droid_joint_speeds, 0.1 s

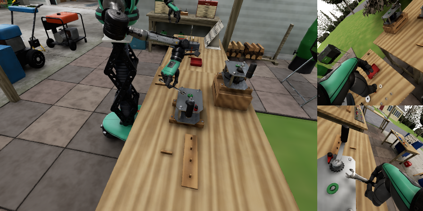R joints 17 79 -36 105 54 -104 157, 320 -516 1000, 12 -7 -99, -68 -73 -3, 2, tips 18 35 106, 18 59 108, 7 45 63, -11 43 56, -22 42 51. L joints -4 147 -11 135 -41 7 171, 381 252 1173, 0 0 -100, -91 42 0, 36, tips 15 -22 124, 24 -72 125, 7 -73 125, -10 -40 66, -21 -39 60. Torso joints 425. Base. Camera 206 -1237 1447, 5 78 -62, 100 -2 5

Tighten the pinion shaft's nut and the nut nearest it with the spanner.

[-0.27, 0.42, -0.13, 0.40, -0.02, 0.44, -0.17, 1.00, 0.000, 0.000, 0.000, 0.000, 0.000, 0.000, 0.000, 0.000, 0.000, 0.000, 0.000, 0.000, 0.000, 0.000, 0.000, 0.00, 0.00, 0.00, 0.00, 0.00, 0.00, 0.00, 0.63, 0.000, 0.000, 0.000, 0.000, 0.000, 0.000, 0.000, 0.000, 0.000, 0.000, 0.000, 0.000, 0.000, 0.000, 0.000, 0.000, 0.000, 0.000, 0.00]
